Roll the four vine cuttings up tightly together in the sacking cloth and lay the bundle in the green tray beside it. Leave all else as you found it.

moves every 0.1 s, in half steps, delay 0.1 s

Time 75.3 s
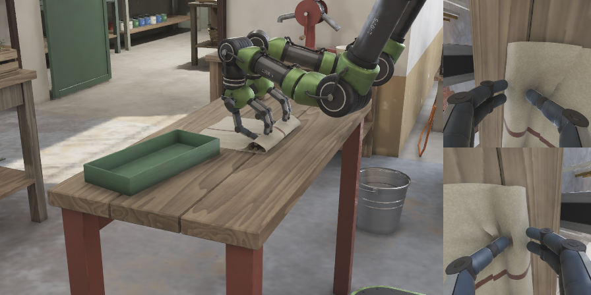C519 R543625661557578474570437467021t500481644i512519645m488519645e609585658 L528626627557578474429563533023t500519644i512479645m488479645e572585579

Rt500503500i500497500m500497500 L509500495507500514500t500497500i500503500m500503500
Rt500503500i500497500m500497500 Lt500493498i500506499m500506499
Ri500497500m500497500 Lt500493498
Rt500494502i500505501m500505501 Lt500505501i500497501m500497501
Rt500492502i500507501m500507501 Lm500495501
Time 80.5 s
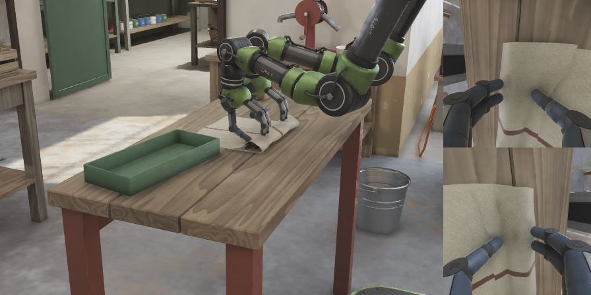C519 R541626662548585478577447464044t500468646i512529647m488529647e613586657 L525627628548585477423553536043t500531645i512471647m488471647e575586577

R524496486516500533500t500488499i500507500m500507500 L525498487517500531500t500517500i500493500m500493500
R526500485517500536500i500505500 L526500485517500536500m500495500
R525504489519500537500t500497500i500507500m500507500 L525504487516500538500t500514499i500493500m500493500
R522506490519500537500t500502500i500505500m500505500 L522508490518500539500i500494500m500495500
R517508492519500537500 L517510492519500537500t500505499i500496500m500496500
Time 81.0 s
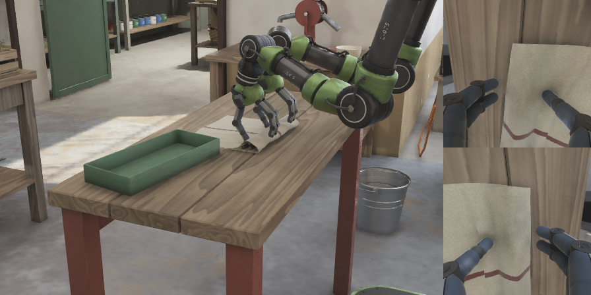C519 R545626660526596488587471459064t500456645i512537647m488537647e630592654 L528627626526596487413529540070t500550645i512463647m488463647e589592566

R514510493517500536500i500502500m500502500 L514510493519500537500t500502500i500502500m500502500
R511510494515500531500 L511508494515500531500t500492500i500506499m500506499
R509508495511500525500i500501500m500501500 L509506495511500525500t500493501i500499500m500498500
Lt500494501
R503502499503500508500 L503502499503500508500t500494500
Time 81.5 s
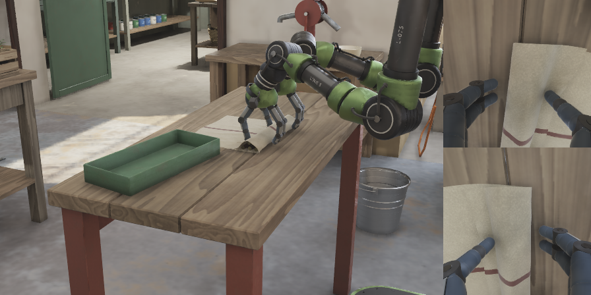C519 R546628659504600498590495457064t500458645i512540647m488540647e644593653 L530629625504600497409505542067t500547645i512463646m488463647e599593556

R500500500 Lm500498500
hold
hold
hold
hold
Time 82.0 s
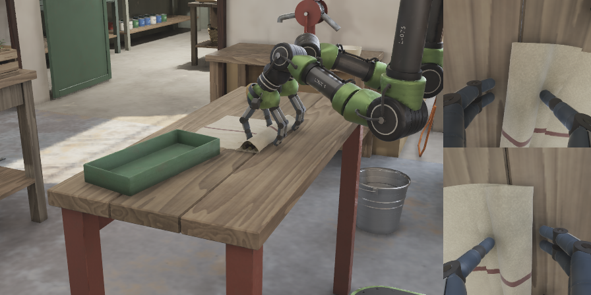C519 R546629659502600499590498457065t500458645i512540647m488540647e645593653 L530629625502600498409503542065t500542645i512460647m488460647e599593555

hold
hold
hold
hold
hold
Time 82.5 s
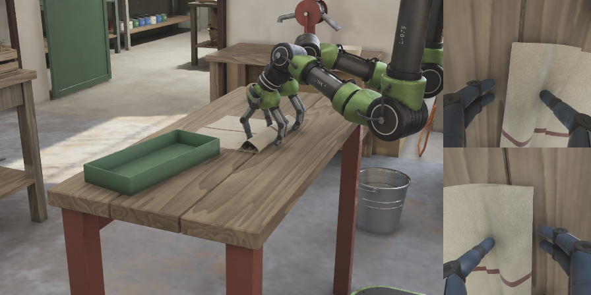C519 R546629659502600499590498457065t500458645i512540647m488540647e645593653 L530629625502600498409503542065t500542645i512460647m488460647e599593555

R499502502503500503500t500502500i500498500m500498500 L502500501505500504500t500498500i500502500m500502500
R498504504503500508500t500506500i500495500m500495500 L502500501508500508500t500494500i500505500m500505500
R498504504503500508500t500501500i500499500m500499500 L501502503t500499501i500501500m500501500
R498502504503500508500t500505500i500496500m500496500 L499502502504500506500t500495500i500504500m500504500
R497500503i500497500m500497500 L499502502503500503500t500497500i500503500m500503500
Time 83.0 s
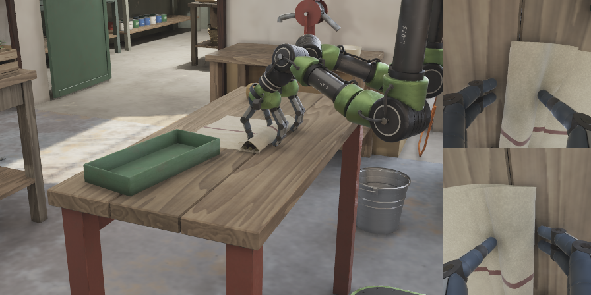C519 R546629660499600500590501457059t500461645i512537647m488537647e646593653 L530630626499600501409499542059t500539646i512463647m488462647e601593553

R497500503t500503500i500498500m500498500 L497502503i500502500m500502500
Rt500507499i500494499m500494499 Lt500493499i500506499m500506499
R499500502t500505500i500495500m500495500 Lt500495500i500505500m500505500
R499498502i500495500m500495500 L500500500t500495500i500505500m500505500
R499498502t500502500i500496500m500496500 Lt500500501i500501500m500501500
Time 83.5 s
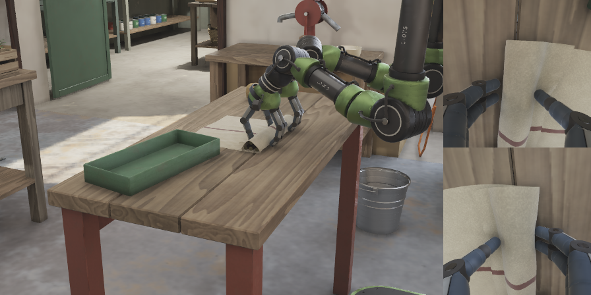C519 R545629660497600501590503457046t500469645i512532646m488532646e646593653 L529630626498600502409497542047t500532645i512469646m488468646e601593553

Rt500505500 Lt500496499i500503499m500503499
Rt500510498i500493499m500493499 Lt500490498i500507499m500507499
Rt500514497i500490498m500490498 Lt500486496i500510498m500510498
Rt500511497i500492498m500491498 Lt500487497i500510498m500509498
Rt500505499i500496499m500495499 Lt500492499i500507499m500506499
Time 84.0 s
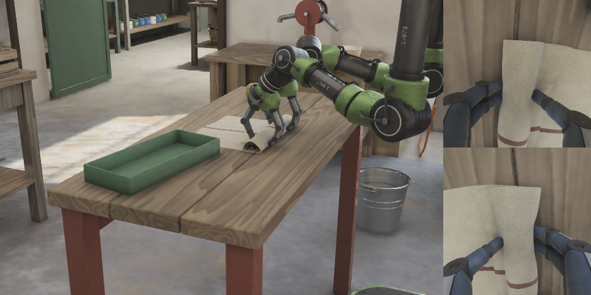C519 R545629660497600501590503457036t500475644i512527646m488527646e646593653 L529629627497600502409497542035t500526644i512474646m488474646e601593554

Rt500503500i500497500 Lt500497501i500503500m500502500
L503506499
Rt500502500i500498500m500498500 Lm500502500
Rt500501500i500499500 Lt500498500
Lm500501500
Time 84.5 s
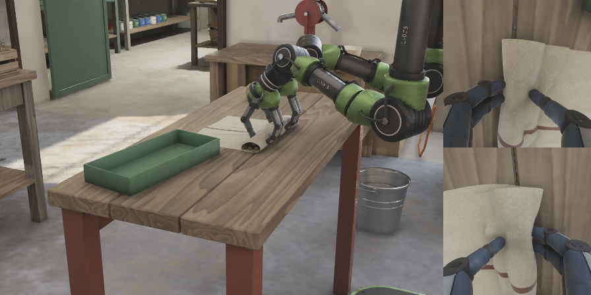C519 R544628661497600501590504457035t500474644i512526646m488526646e646593653 L528629627497600502409496542034t500526645i512475646m488475646e600593554

Rm500499500 Lt500499500i500501500
R503506499500500496500t500500501i500501500m500500501 L503508497497500497500t500499500i500500501m500499500
R500506500499500493500t500498501i500502500m500502500 L501506498496500494500t500501501i500498501m500498501
R500506500497500492500t500494501i500505500m500505500 L497506501495500491500t500506501i500494500m500494501
R499504502497500492500t500497500i500502500m500502499 L497506501t500503501i500497500m500497501
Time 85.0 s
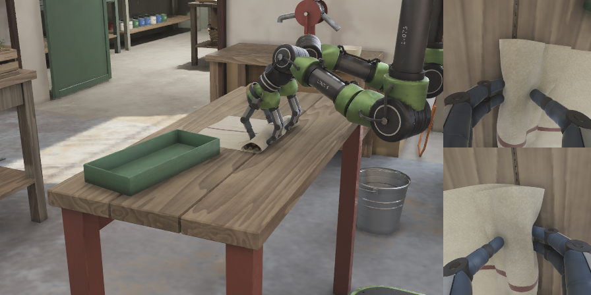C519 R544629661499600501590501457042t500470645i512529646m488529647e644593653 L528630627499600501409499542040t500529645i512472647m488472647e600593555

R497502501496500494500t500493500i500506500m500506500 L497502503496500494500t500508500i500492499m500493500
R497498501t500496500i500503500m500503500 L497498503498500495500t500503500i500497500m500497500
R497498503497500497500t500494500i500506500m500506500 L496498500t500506500i500493500m500493500
R497496503t500498500i500503500m500503500 L496498500499500497500t500502500i500498500m500497500
R495498502t500496500i500505500m500505500 L496498500t500505500i500495500m500494500
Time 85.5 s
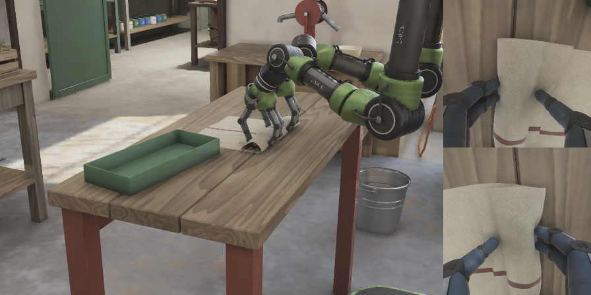C519 R544629661502600499590497457055t500463645i512535646m488535646e642593653 L527630627503600499409503542055t500536646i512465647m488465647e598593557

R495498502t500498500i500503500m500503500 L497498503t500502500i500498500m500498500
R495500502t500495500i500505500m500505500 L497500503t500505500i500495500m500495500
R495498502t500498500i500503500m500502500 L497500501t500502500i500498500m500498500
Rt500495500i500505500m500505500 L497498501t500505500i500495500m500495500
R497498501499500497500 L497498501
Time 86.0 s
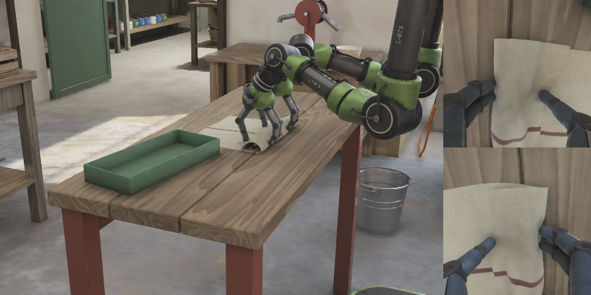C519 R542629662503600498590497457063t500459645i512540646m488540646e640593653 L526630628503600499409503542063t500541646i512461647m488461647e597593558

L497498501499500497500
hold
R500500500500500500500
hold
R501498498
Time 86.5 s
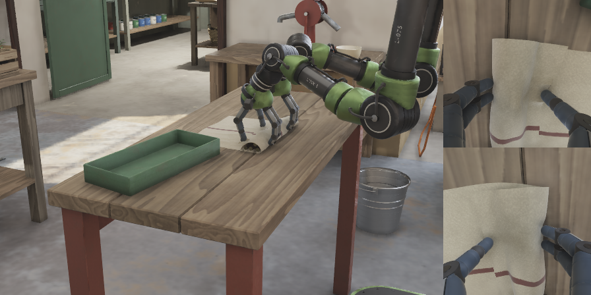C519 R542629662504600498590496457070t500456645i512543646m488543646e639593653 L526630628504600498409505542069t500544646i512458647m488458647e596593559

hold
hold
R509498495501500503500t500498500i500502500m500502500 L507496494501500503500t500503500i500497500m500497500
R517496490t500496500i500504500m500504500 L513494490t500504500i500496500m500496500
R524494486500500500500t500493500i500507500m500507500 L521492487500500500500t500507500i500493500m500493500
R526494485498500495500t500497500i500504500m500504500 L525494487498500495500t500504500i500496500m500496500
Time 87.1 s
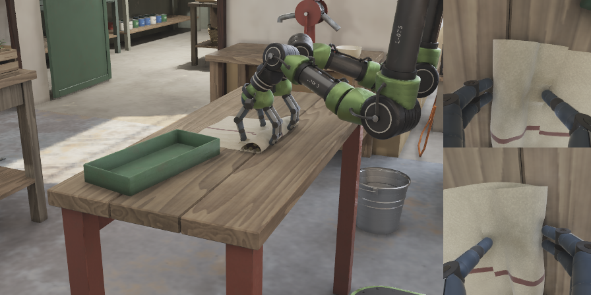C519 R543629661503600498590497457075t500453645i512545646m488545646e642593653 L527630627504600499409504542075t500547646i512455647m488455647e597593557

R524498486497500492500t500494500i500506500m500506500 L525498489497500492500t500506500i500493500m500493500
R520502489497500492500t500496500m500504500 L519500491497500492500i500496500m500496500
R514502493496500494500t500496500i500504500m500504500 L512502492t500504500i500496500m500496500
hold
R505500498
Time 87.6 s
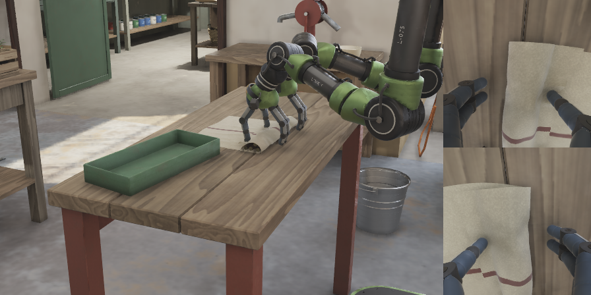C519 R547629659507600496590492457088t500447646i512552646m488552647e643593653 L531629625508600497410508542088t500554646i512448647m488448647e598593556

Rt500499500
L503500499
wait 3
R503500499 L503500499
hold
R503502499 L503502499
hold
R502504501 L501504498
R500504500 L500504500
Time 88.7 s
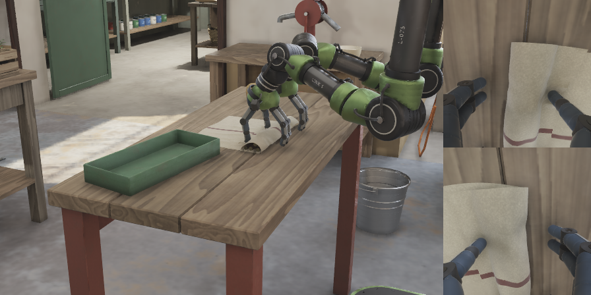C519 R548629659507600496590492457090t500446646i512553646m488553647e643593653 L531630625508600497410508542090t500554646i512447647m488447647e598593556

R497502501 L497504501
R495502502 L495502502
R491502505 L491502505
R491502505 L489502504
R491502505 L489502504
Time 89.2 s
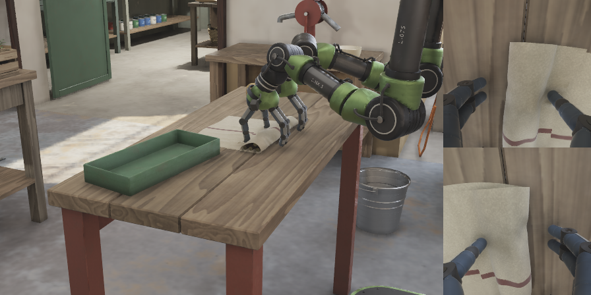C519 R546629659507600496590492457089t500446646i512553646m488553647e642593653 L530630625507600497410508542089t500554646i512447647m488447647e598593557

R491502505 L491502505
R489502506t500499500 L491502505
R489502506 L491502505
R489502506t500498500 L489502504t500501500
R490502507 L489502504
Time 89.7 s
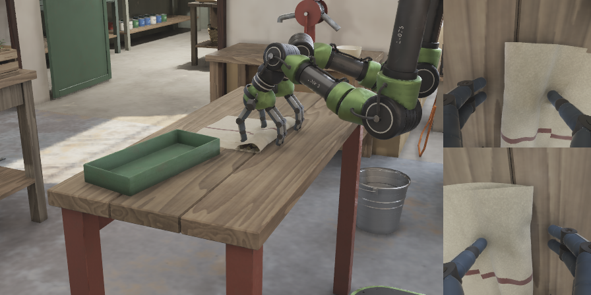C519 R544629660507600496590492458089t500447646i512553646m488553647e639593653 L528630626507600497410508542089t500554646i512447647m488447647e596593558

R491502505 L489502504t500502500
R491502505 L489502504
R491502505 L491502505
R492502503t500498500 L491502505
R494502504 L494502504
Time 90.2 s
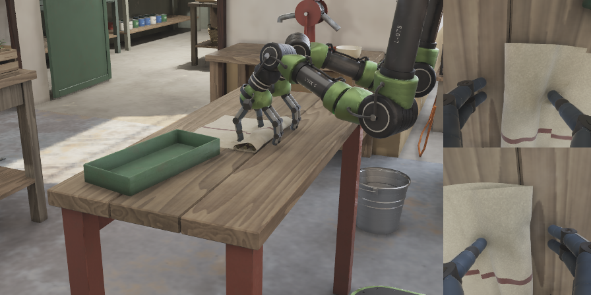C519 R542629661507600496590492457089t500446646i512553646m488553647e637593653 L526630627507600497410508542090t500554646i512447647m488447647e595593560

hold
Lt500502499
R500502500 L500502500
hold
hold
hold
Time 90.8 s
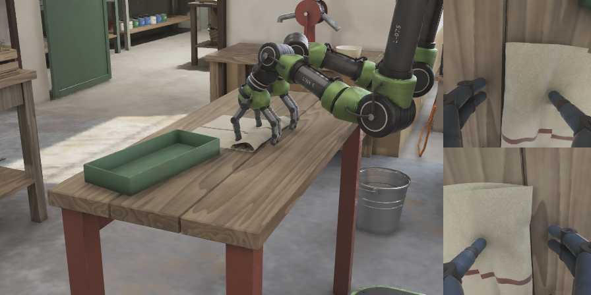C519 R541629661507600496590492457090t500446646i512553646m488553647e637593653 L525630628507600497410508542091t500555645i512447647m488447647e594593560

R502494501504500502500 L502492501500502504500
R499484502505500504500t500499500i500499500m500499500 L501482503501502507500t500499501
R493470506t500501500i500500501m500499500 L493468506
R483460508t500499500i500499500 L483460508499500502500t500498501m500499500
R472464514498500499500t500504500i500496500m500497500 L470464513t500495500i500503500m500502500
R460474517499500497500t500503500i500499500m500499500 L461474520499500497500t500498500i500501500
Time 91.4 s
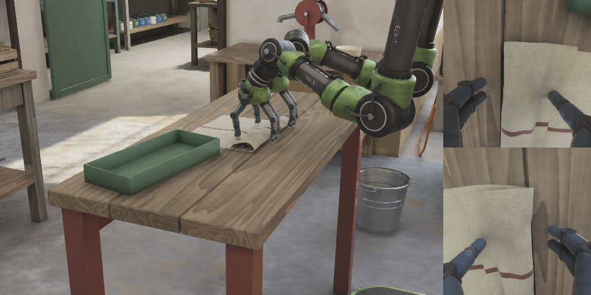C519 R540625663505600498590495457090t500445646i512552647m488552647e634592653 L523625629505600497410505543090t500554646i512447647m488447647e592592562

R450484524t500505500i500498500m500496500 L453484523497500497500t500495500i500504500m500503500
R445488526499500497500t500501500i500501500m500500501 L447488527t500501500i500501500m500501500
R444492528499500497500m500501500 L442492527499500497500t500501500
R443494525t500500499i500499500m500501500 L441494529t500501500m500501500
R442500527t500501500i500499500 L440500526
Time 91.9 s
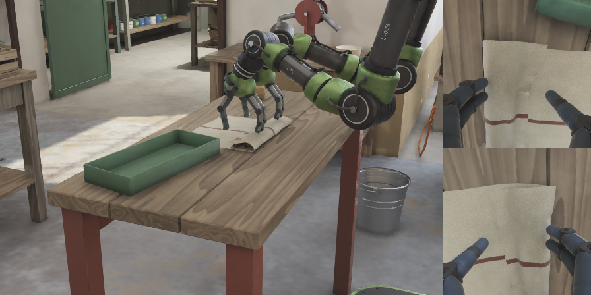C519 R529622667507600497590492457085t500449646i512551647m488551647e622590655 L513623634507600496410508543085t500552646i512450647m488449647e583590571

R445508526501500503500 L445508526501500503500m500499500
R455518522502500505500m500499500 L453518521502500505500t500496500i500503500m500502500
R469524515504500506500 L467526516504500506500t500500499i500500499m500499500
R483530508504500506500 L482528512504500506500t500496500i500503500m500503500
R492530503502500505500 L492530508504500506500t500501500i500499500m500500499
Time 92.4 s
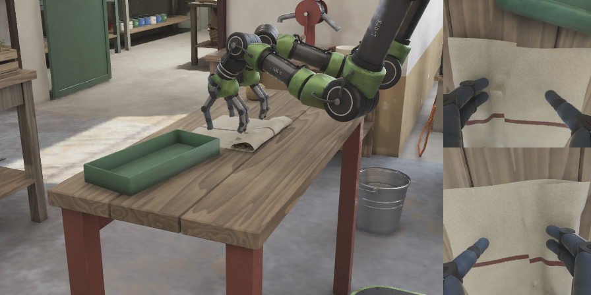C519 R519625672506600498590494457083t500450646i512550647m488550647e615587656 L502626638505600497410506543082t500550645i512451646m488450647e577588575

R497522501 L498522504
R500512500501500503500 Lm500499500
hold
hold
hold
